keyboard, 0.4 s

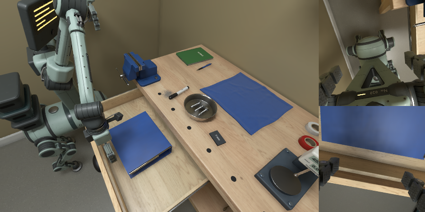R -188 585 272, 0 100 0, 53 0 -85, 116. L -323 324 817, 0 100 0, 53 0 -85, 116. Camera 1425, 3 76 65, 100 -4 0

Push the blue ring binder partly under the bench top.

R> a3 f61 s2
